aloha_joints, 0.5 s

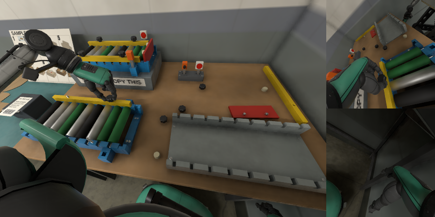R joints -49 12 11 125 19 -30 -3, 224 -289 603, 0 0 -100, 100 0 0, 96, tips 15 -12 123, 21 106 124, 4 106 125, -13 107 122, -28 104 102. L joints 141 113 -119 121 112 -84 -53, 345 368 943, 0 0 -100, -40 92 0, 11, tips 18 -29 124, 16 -64 126, 6 -45 63, -10 -43 56, -22 -41 51. Torso joints 206. Base. Head 24 42. Camera 148 33 1249, 56 30 -77, 40 -91 -7
[2.459, 1.969, -2.074, 2.103, 1.961, -1.465, -0.932, 0.11, 0.018, -0.029, 0.124, 0.016, -0.064, 0.126, 0.006, -0.045, 0.063, -0.010, -0.043, 0.056, -0.022, -0.041, 0.051, -0.864, 0.207, 0.186, 2.185, 0.326, -0.529, -0.058, 1.00, 0.015, -0.012, 0.123, 0.021, 0.106, 0.124, 0.004, 0.106, 0.125, -0.013, 0.107, 0.122, -0.028, 0.104, 0.102, 0.206, 0.000, 0.000, 0.000, 0.419, 0.732]

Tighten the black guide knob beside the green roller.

[2.458, 1.911, -2.095, 2.050, 2.010, -1.497, -1.049, 0.00, 0.009, -0.057, 0.112, 0.021, -0.032, 0.110, 0.006, -0.045, 0.063, -0.010, -0.043, 0.056, -0.021, -0.041, 0.051, -0.860, 0.206, 0.185, 2.185, 0.323, -0.534, -0.058, 1.00, 0.015, -0.012, 0.123, 0.021, 0.106, 0.124, 0.004, 0.106, 0.125, -0.013, 0.107, 0.122, -0.028, 0.104, 0.102, 0.206, 0.000, 0.000, 0.000, 0.417, 0.731]
